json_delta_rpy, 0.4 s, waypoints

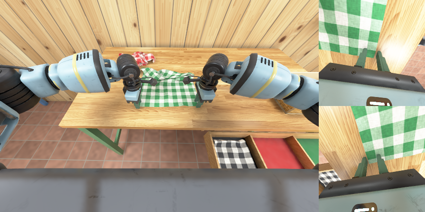R 527 -194 813, 1 0 -100, 100 3 1, 28. L 522 107 813, 0 0 -100, -100 9 0, 28. Base. Head 0 55. Camera 202 0 1246, 57 0 -82, 0 -100 0

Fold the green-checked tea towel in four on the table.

{"right": {"position": {"x": 0.1, "y": 0.0, "z": -3.0}, "rotation": {"roll": 0.0, "pitch": 0.4, "yaw": 0.0}, "grip": 0.23}, "left": {"position": {"x": 0.1, "y": 0.0, "z": -3.0}, "rotation": {"roll": 0.1, "pitch": 0.4, "yaw": 0.0}, "grip": 0.23}, "base": {"forward": 0.1, "left": 0.0, "turn_left": 0.0}}
